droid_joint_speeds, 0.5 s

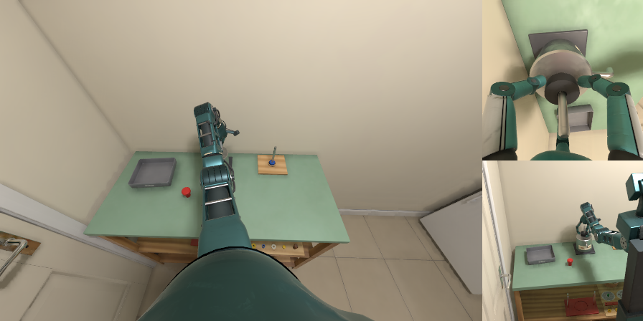R joints -8 59 56 -21 -87 -134, 687 69 148, -2 15 -99, -77 63 11, 58, tips 0 -39 151, 32 18 151, -32 18 151. Torso joints 661. Base. Camera 108 -7 714, 66 -6 -75, -9 -100 0

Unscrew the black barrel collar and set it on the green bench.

[-0.09, 0.27, -0.61, -0.39, -0.42, 1.35, 0.72, 0.000, 0.021, -0.002, -0.022, -0.014, -0.004, 0.023, -0.014, -0.004, 0.000, 0.000, 0.000, 0.000]
